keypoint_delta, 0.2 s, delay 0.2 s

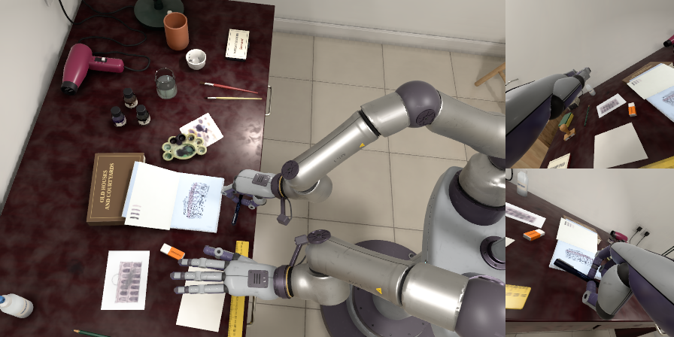R 32 1082 447, -25 97 -3, -88 -22 42, 0, tips 18 41 114, 24 60 116, 5 32 79, -11 28 70. L -5 959 214, -45 89 8, 89 45 0, 33, tips 61 -114 82, 33 -158 105, 5 -170 111, -22 -161 106. Camera 1121, 6 89 45, 100 -7 0

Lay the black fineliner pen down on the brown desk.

R474515486544504523542510520t502514488i499489493m500500501r500500501 L495514495502502475495496466t500500500i500500500r500500500
